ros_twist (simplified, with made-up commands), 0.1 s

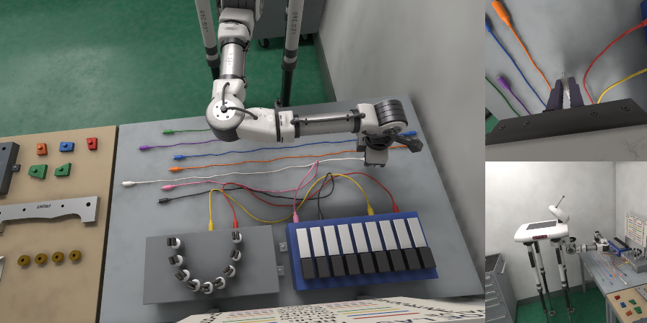R 588 391 48, 1 14 -99, 100 -5 0, 13. Base. Camera 945 106 824, -38 -10 -92, -10 99 -6

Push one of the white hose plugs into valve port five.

twist: {linear: {x: 0.077, y: -0.063, z: 0.068}, angular: {x: 0.01, y: -0.01, z: -0.93}}
gripper: {position: 0.000}
cmd_vel: {linear: {x: 0.000, y: 0.000}, angular: {z: 0.00}}
